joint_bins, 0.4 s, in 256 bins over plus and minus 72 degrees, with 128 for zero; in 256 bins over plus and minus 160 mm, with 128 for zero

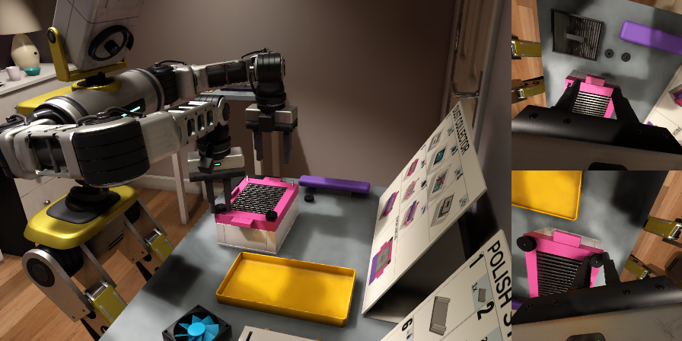R joints 102 22 -97 117 -81 82 -25, 325 -26 897, 0 0 -100, -87 -49 0, 22. L joints 91 45 -78 116 -84 101 163, 381 157 940, 0 0 -100, 100 1 0, 58. Torso joints 329. Base. Camera 710 -734 1351, -35 83 -43, 93 36 -6

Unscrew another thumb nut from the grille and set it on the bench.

128 128 128 128 128 128 123 41 128 128 128 128 128 128 128 134 128 128 128 128
